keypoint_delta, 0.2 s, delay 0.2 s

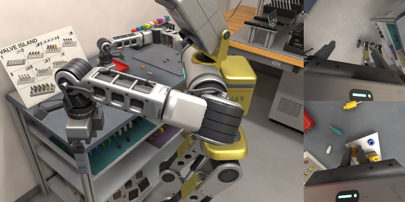R -225 756 1211, 0 100 0, 63 0 -78, 21. L -153 488 469, 0 100 0, 0 0 100, 110. Base. Camera 805, 0 59 81, 100 -1 0

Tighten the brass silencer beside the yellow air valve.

R500500500493500509507500491 B500500500
